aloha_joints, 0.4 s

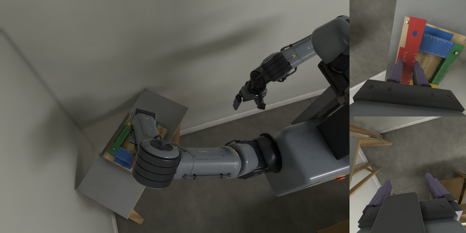R joints 110 1 -89 112 -84 19 -158, 314 64 195, 0 0 -100, 0 -100 0, 94. L joints 3 127 -39 122 -43 15 76, 272 547 94, 0 0 -100, 62 78 0, 29. Torso joints 479. Base. Camera -110 548 1132, 43 -15 -89, -28 -96 3
[0.057, 2.211, -0.681, 2.126, -0.754, 0.266, 1.320, 0.31, 1.915, 0.019, -1.552, 1.951, -1.462, 0.328, -2.759, 1.00, 0.479, 0.000, 0.000, 0.000]

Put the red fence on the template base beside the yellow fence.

[-0.029, 2.168, -0.616, 2.122, -0.739, 0.218, 1.279, 0.00, 1.915, 0.019, -1.552, 1.952, -1.462, 0.328, -2.759, 1.00, 0.479, 0.000, 0.000, 0.000]
